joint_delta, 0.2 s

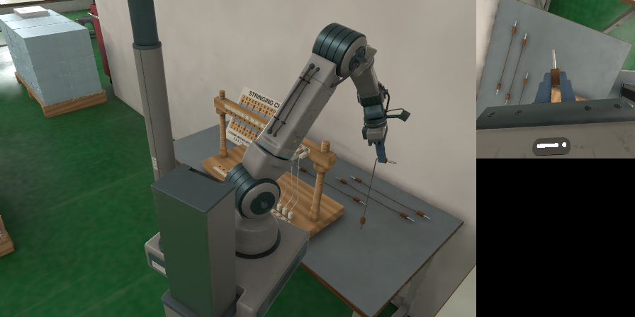R joints 30 30 21 103 -40 48 -85, 556 -200 343, 6 -34 -94, -99 -16 0, 13. Torso joints 610. Base. Camera -513 -357 977, 69 48 -55, 57 -82 0

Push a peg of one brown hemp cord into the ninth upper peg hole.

R490520501465500515494487 B485500497
